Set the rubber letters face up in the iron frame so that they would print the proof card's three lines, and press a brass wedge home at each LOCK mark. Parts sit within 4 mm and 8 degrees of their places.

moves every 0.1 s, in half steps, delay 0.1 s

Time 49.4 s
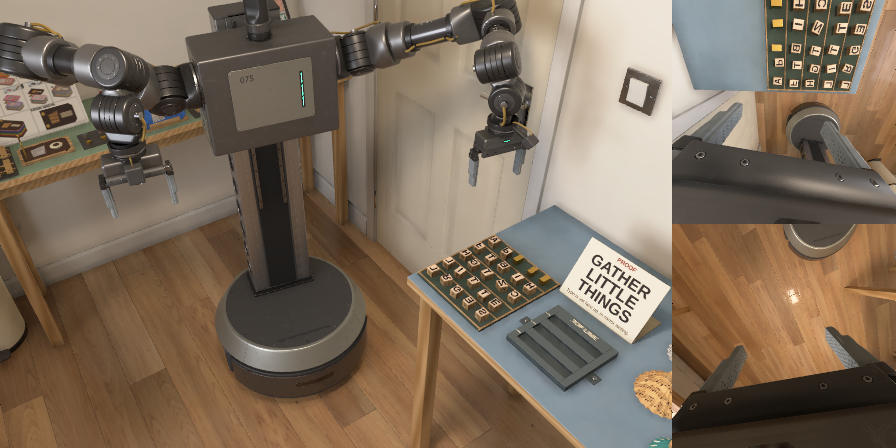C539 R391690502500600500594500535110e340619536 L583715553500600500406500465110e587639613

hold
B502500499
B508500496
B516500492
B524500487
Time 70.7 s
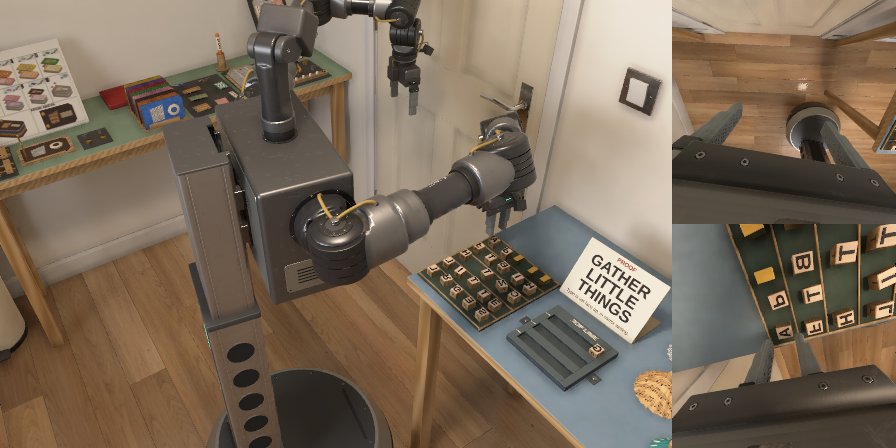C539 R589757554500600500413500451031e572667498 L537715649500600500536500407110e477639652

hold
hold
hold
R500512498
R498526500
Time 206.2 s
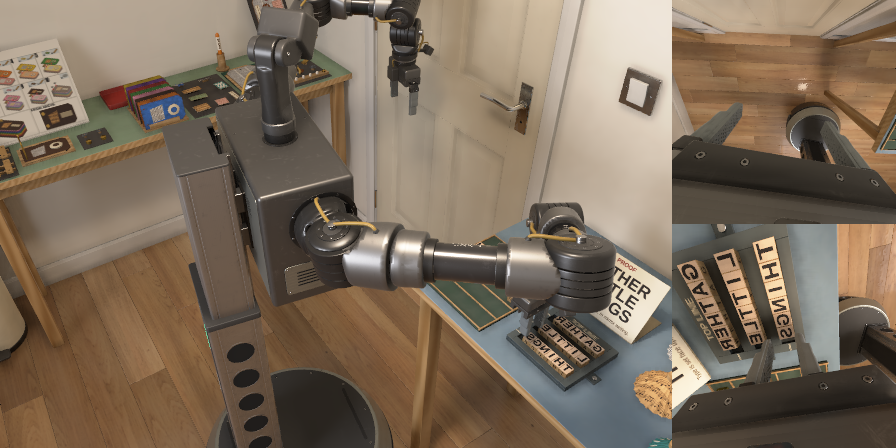C539 R592756476500600500415500447031e582662424 L537715649500600500536500407110e477640652

R516496621
R515500629
R515500627
R515500629
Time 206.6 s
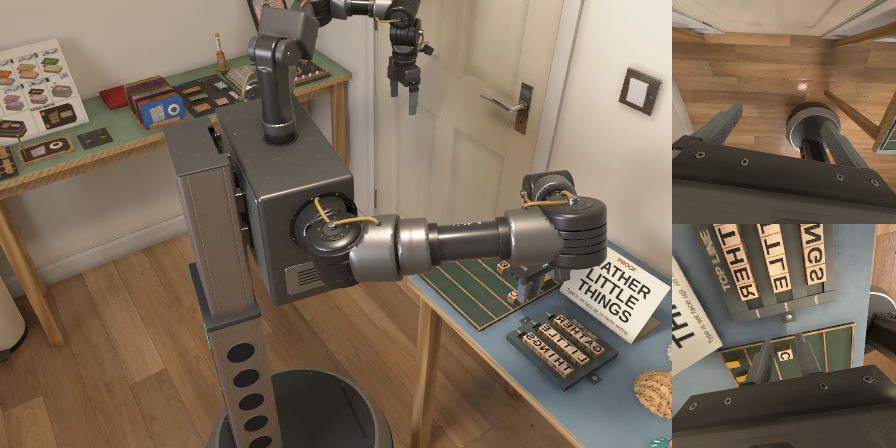C539 R596756501500600500415500447031e586662449 L537715649500600500536500407110e477640652

R515500625
R515500627e479504629
R513502613
R511506589
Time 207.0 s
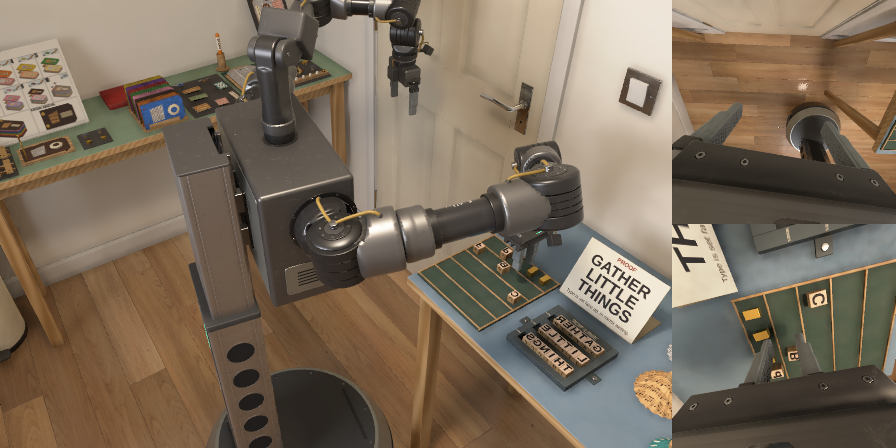C539 R599756527499600500415499447031e582664475 L537715649500600500536500407110e477639652

R508508556500502498500
R504508524
hold
R502504498
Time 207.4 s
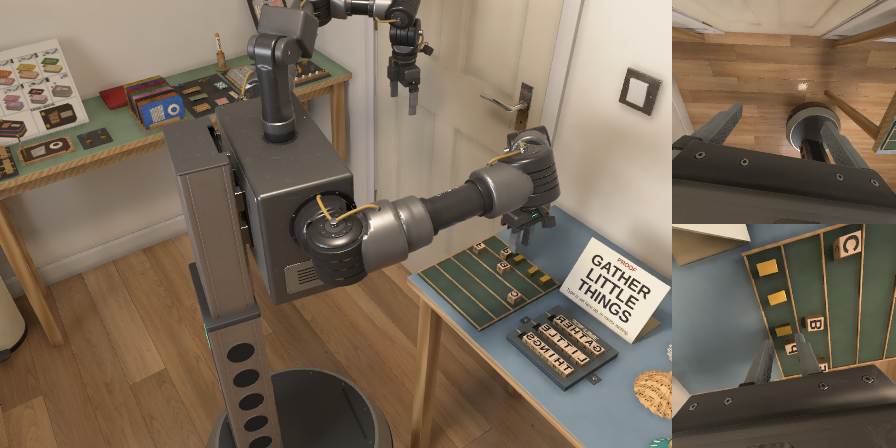C539 R600757537500600499415500448031e579666484 L537715649500600500536500407110e477640652

hold
R500500500
hold
R500506500
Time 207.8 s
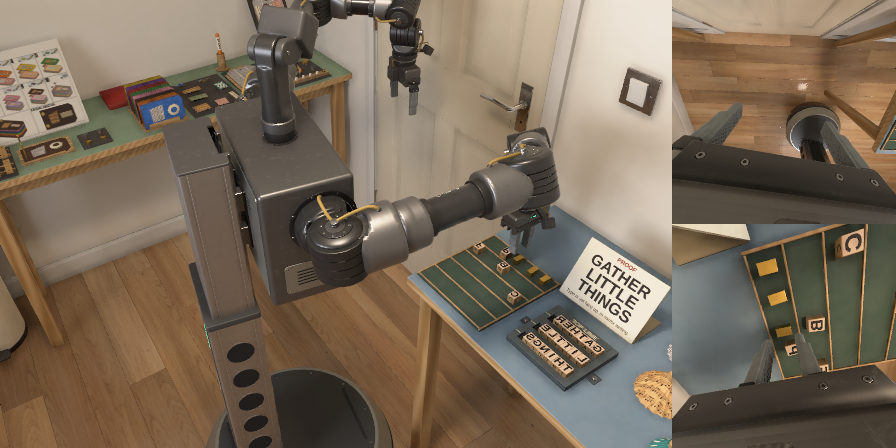C539 R600757537500600500415500448031e579666484 L537715649500600500536500407110e477640652

R502518498
R502530498
R502536498
R500534500
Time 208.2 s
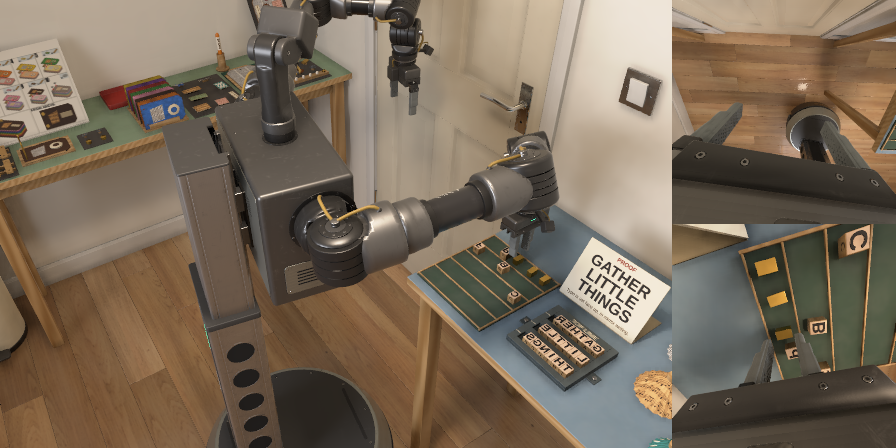C539 R600762537500600500415500448031e579670485 L537715649500600500536500407110e477640652

R500524500502498500500
R498512500
R498504498500500500500
R500500500
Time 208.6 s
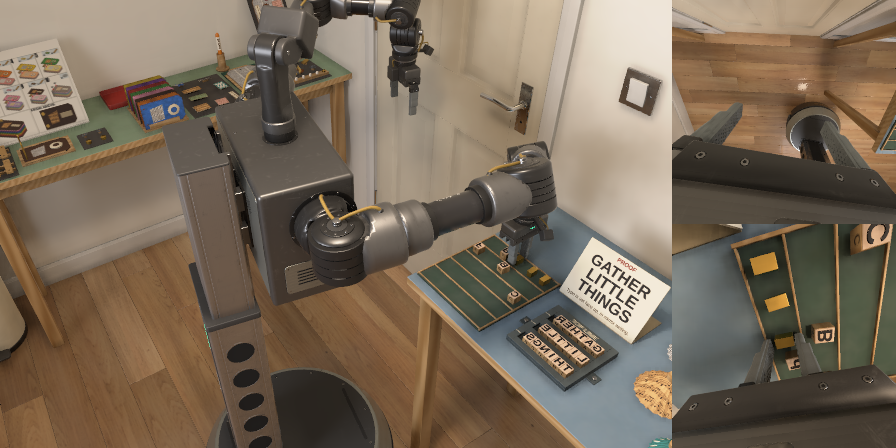C539 R600766537500600500415500447031e579672484 L537715649500600500536500407110e477640652

hold
hold
R500500500500500500469
hold
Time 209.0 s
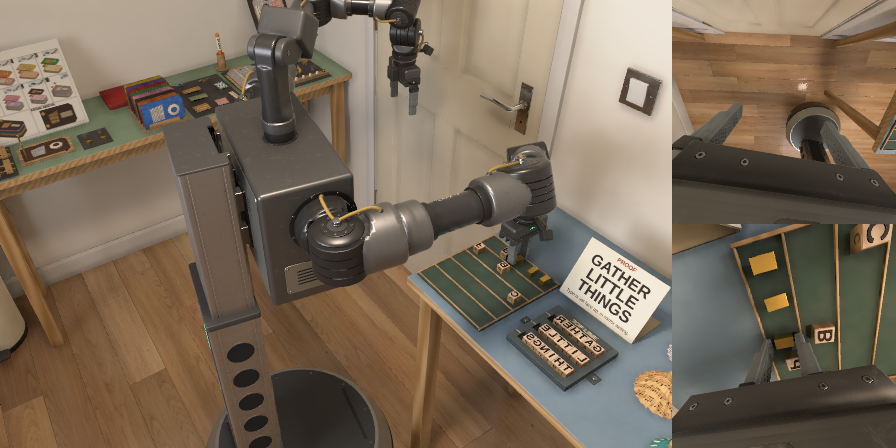C539 R600766537500600500415500447031e579672485 L537715649500600500536500407110e477640652

hold
hold
R500498500
R500494500
R500482500
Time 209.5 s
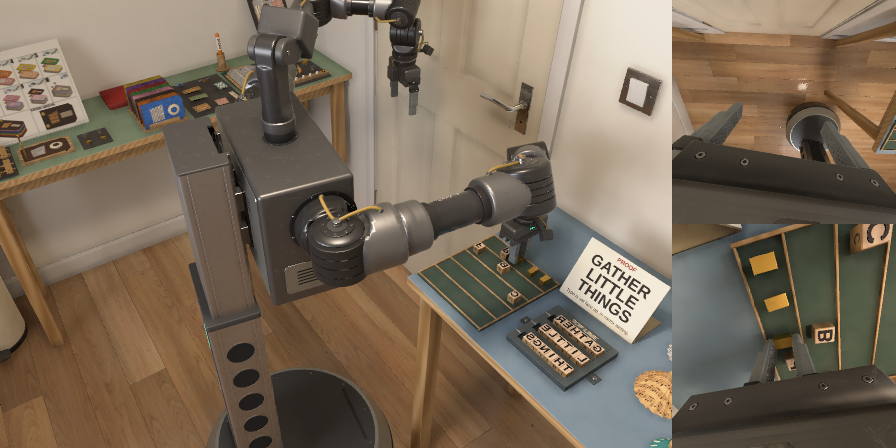C539 R600766537500600500415500447023e579672485 L537715649500600500536500407110e477640652

R498464498
R501452490
R504454478
R509468449
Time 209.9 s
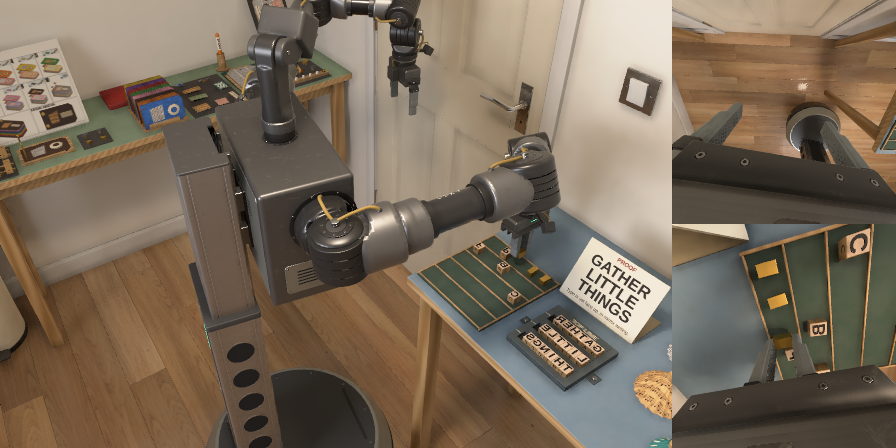C539 R601758535500600500415500447023e580666481 L537715649500600500536500407110e477640652

R513484414e524478417
R519496388e526482395
R522500375e521484385
R521498373
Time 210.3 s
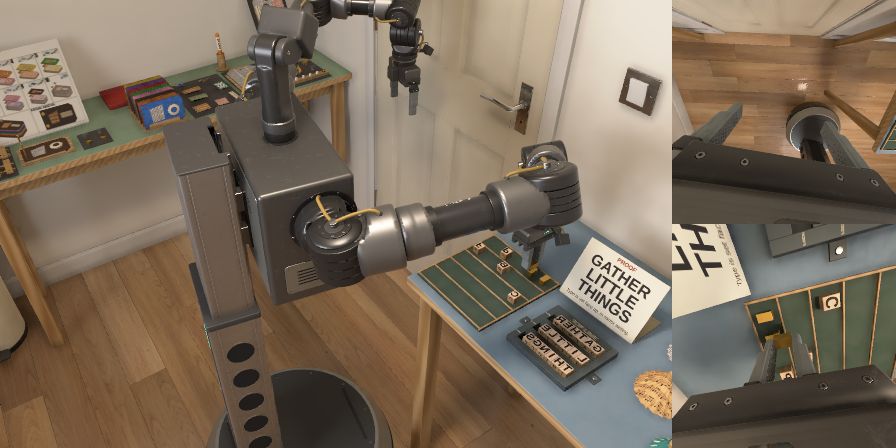C539 R604756514500600500415500447023e585662461 L537715649500600500536500407110e477640652

R522500375
R519502388
R515508410
R508510443
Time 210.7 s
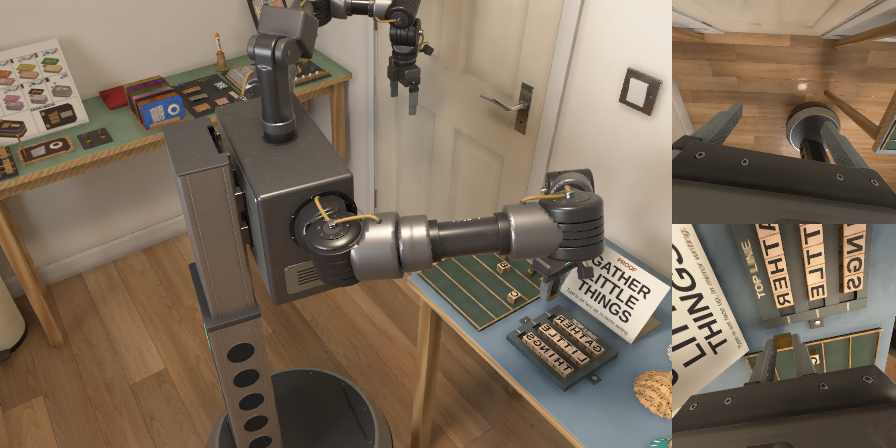C539 R608756491500600500415500447023e585662440 L537715649500600500536500407110e477640652

R503510474
R501506494
hold
hold
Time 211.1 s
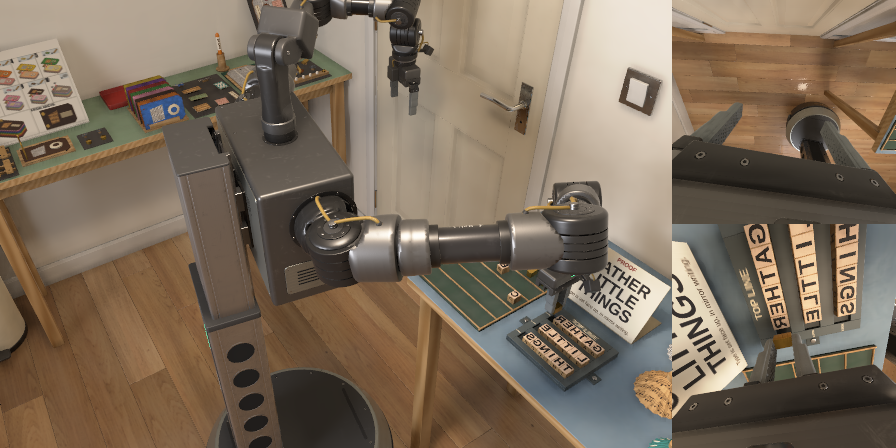C539 R609758488500600500415500447023e585663437 L537715649500600500536500407110e477640652

hold
R500508498
R500518500
R500526500
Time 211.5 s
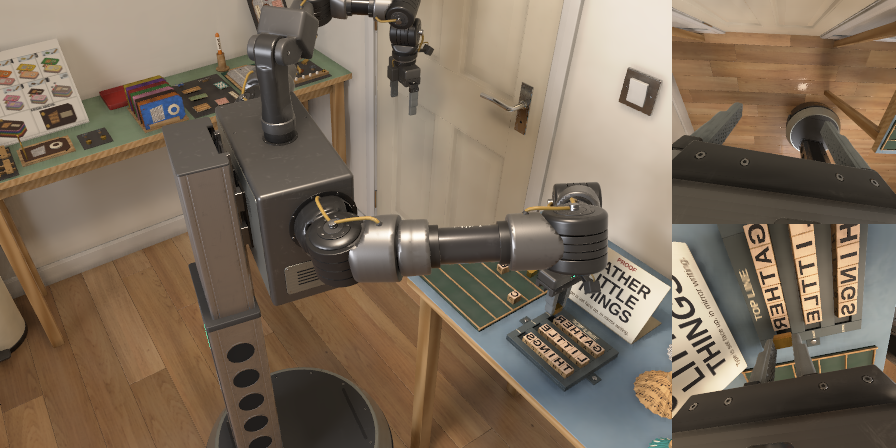C539 R609760488500600500415500447023e585664438 L537715649500600500536500407110e477640652

R500526500
R500522500
R500518500
R498516500
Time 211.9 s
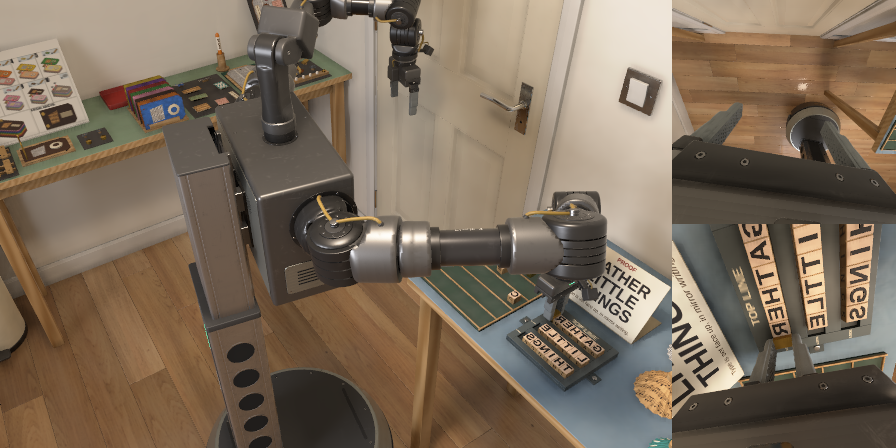C539 R609764488500600500415500447023e586667438 L537715649500600500536500407110e477640652

R498514500
R500506500
R500502498
hold
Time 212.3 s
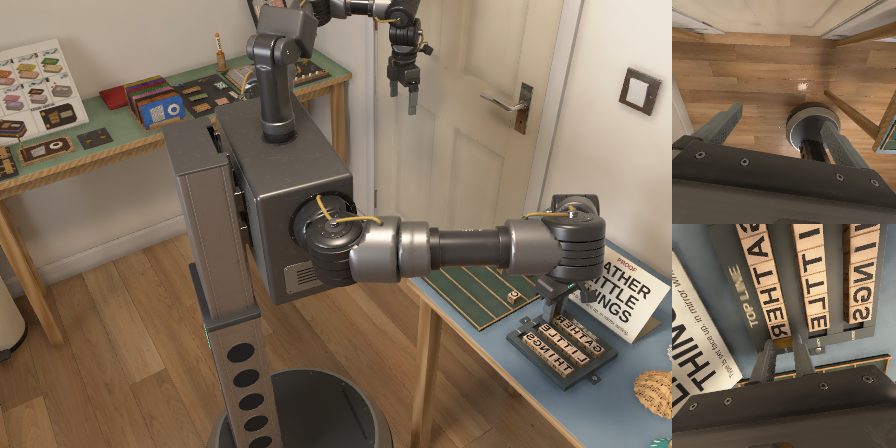C539 R608765488500600500415500447023e586668438 L537715649500600500536500407110e477640652

hold
hold
R500502498500498500514
R500502498500498500508
hold
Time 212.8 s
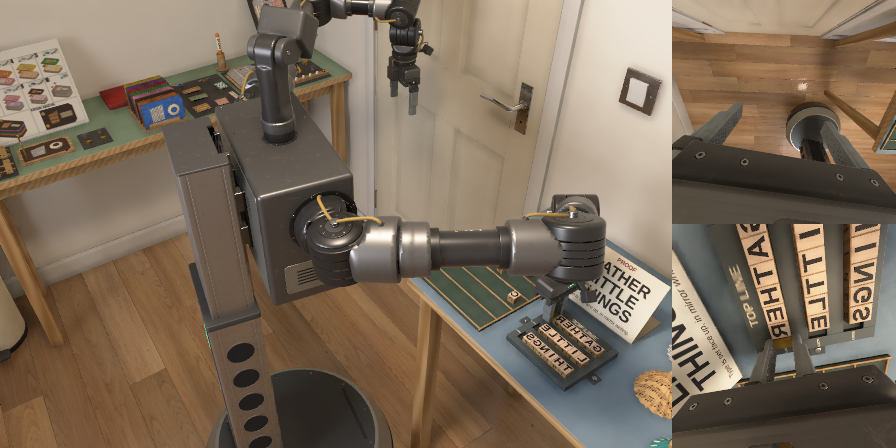C539 R608766488500600500415500447033e586668438 L537715649500600500536500407110e477640652

R500500500500500500500
hold
R500496500
R500490500
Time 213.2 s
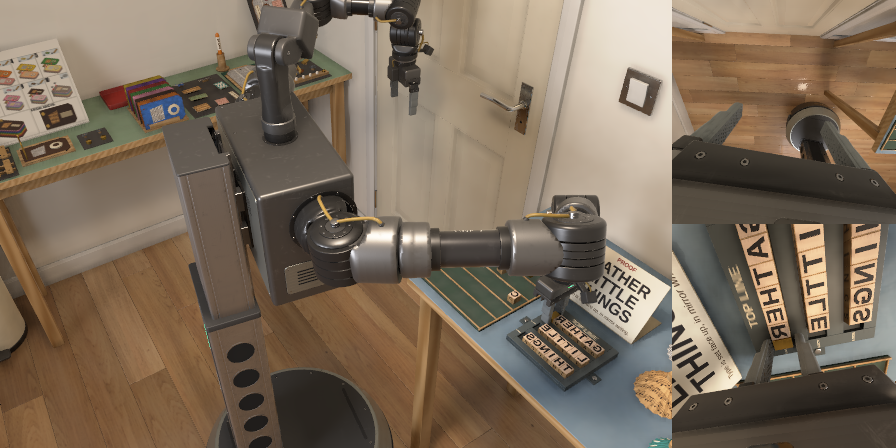C539 R608765488500600500415500447031e586668438 L537715649500600500536500407110e477640652

R500474500
R500458504e496466502
R502454520e498464516
R502460540
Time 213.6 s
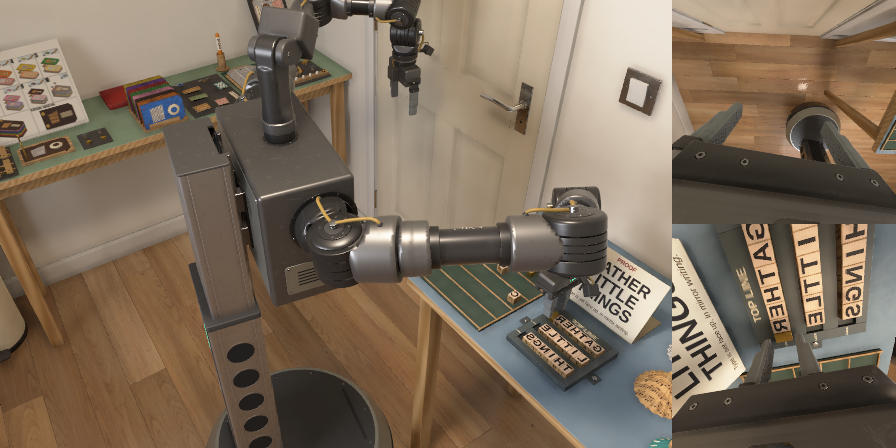C539 R609758489500600500415500447031e585663439 L537715649500600500536500407110e477640652

R505478566
R509494586
R510500598
R510500596
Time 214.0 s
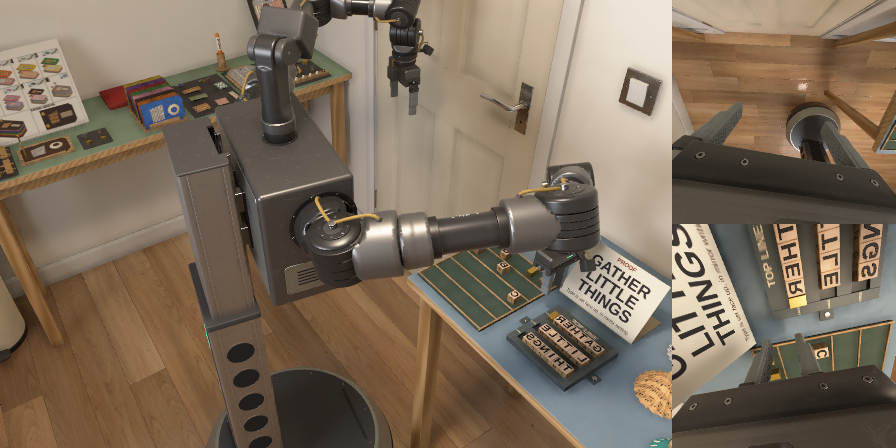C539 R610756505500600500415500447031e585663455 L537715649500600500536500407110e477640652

R508504578
R506508556
R503508530
R501506512
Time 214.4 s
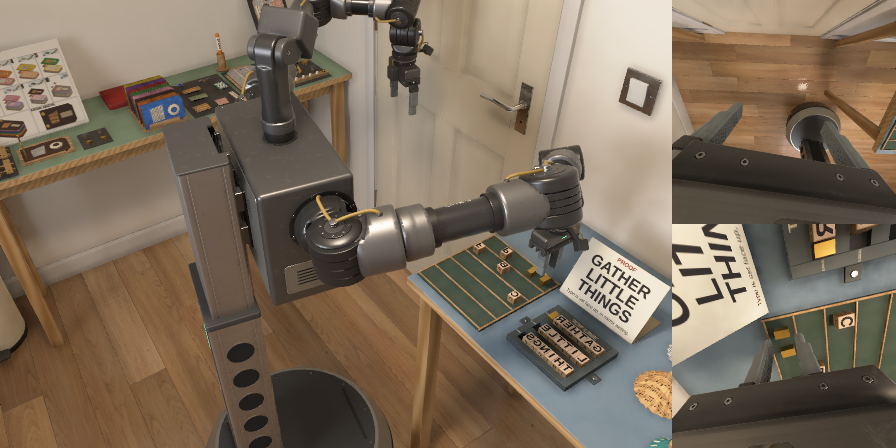C539 R612757518500600500415500447031e584665468 L537715649500600500536500407110e477640652

hold
hold
hold
R500512500
R500526500
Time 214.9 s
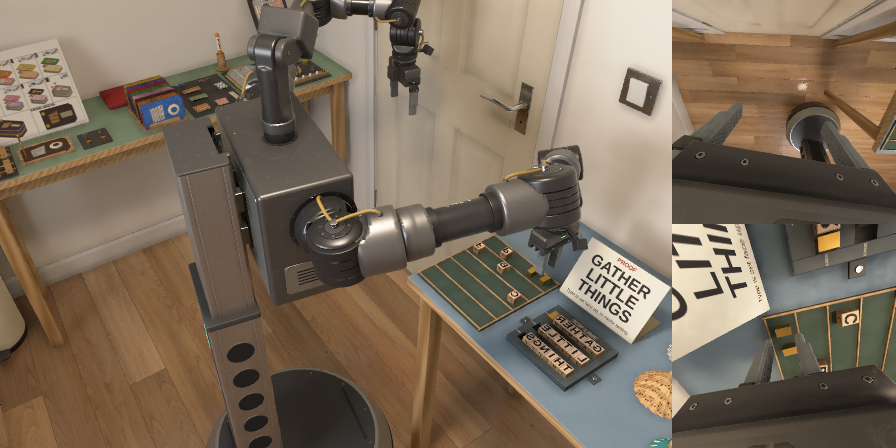C539 R612757518500600500415500447031e584666468 L537715649500600500536500407110e477640652

R500536500
R502536500
R500528500
R500518500
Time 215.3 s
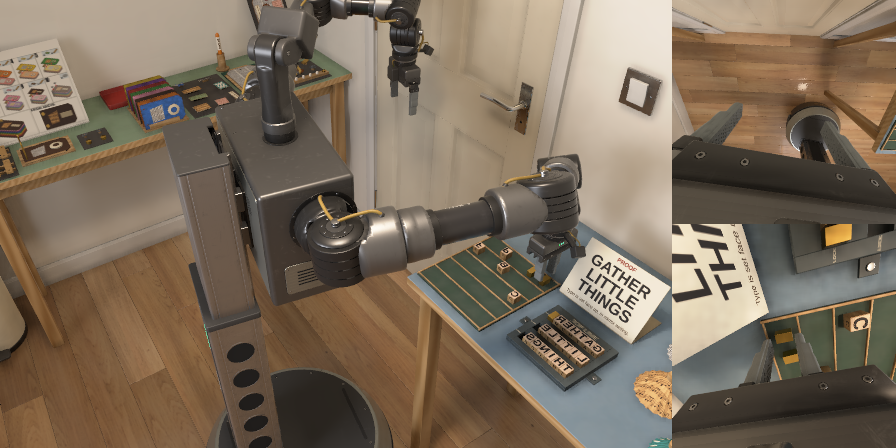C539 R612764518500600500415500447031e584671469 L537715649500600500536500407110e477640652

R500508500
hold
hold
hold
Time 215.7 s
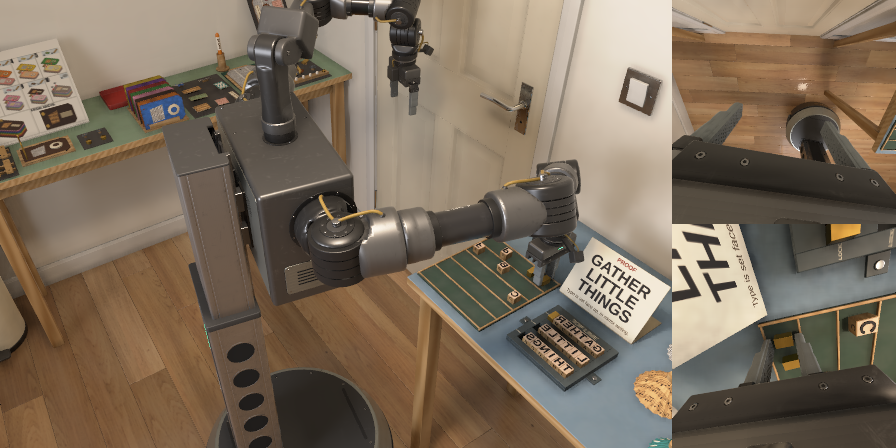C539 R612766518500600500415500447031e584672470 L537715649500600500536500407110e477640652

R500500500500500500469
hold
hold
hold
hold
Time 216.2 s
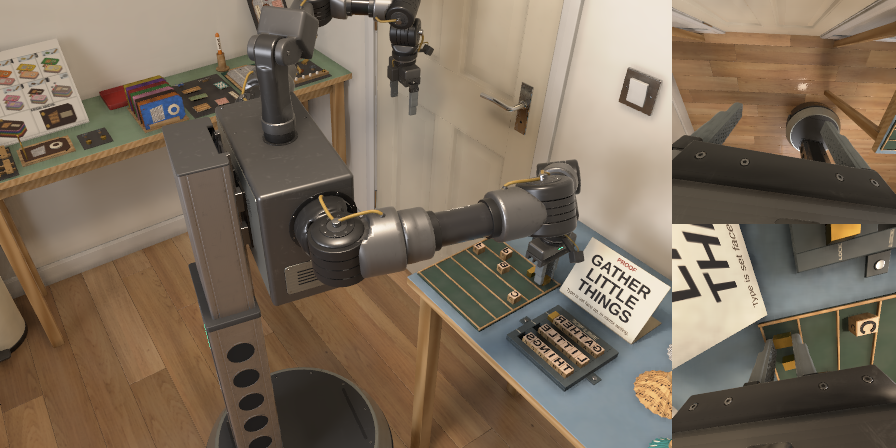C539 R612766518500600500415500447023e584672470 L537715649500600500536500407110e477640652

hold
R500498500
R500494500
R500482500
R500464498
R497452490e502460480
